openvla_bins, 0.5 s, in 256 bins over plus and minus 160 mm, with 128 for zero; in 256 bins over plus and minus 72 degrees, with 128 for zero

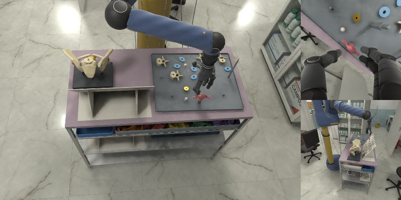R 290 -65 1385, 2 59 80, 70 -58 41, 52, tips 0 -38 177, 15 37 178, -15 36 178. Base. Camera 2159, 6 -50 -86

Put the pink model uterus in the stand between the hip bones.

129 129 129 128 128 127 87 128 128 128 128 128 128 128 128 128 128 128 128
